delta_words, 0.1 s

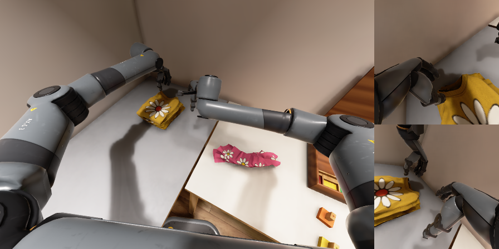R 24 443 513, -15 97 19, -2 -20 98, 94, tips 17 -8 123, 29 102 125, 6 102 125, -18 102 121. L -128 466 651, -3 100 -8, -44 -8 -89, 45, tips 17 -16 123, 26 -78 124, 6 -78 125, -15 -78 121. Base. Camera 1371, 0 78 63, 100 0 0

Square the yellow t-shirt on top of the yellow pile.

R right 0 open 1t500500500i500500500m500500500r500501500 L left 9 up 3 away 4 open 4t500502500i500498500m500498500r500498500 B500500500
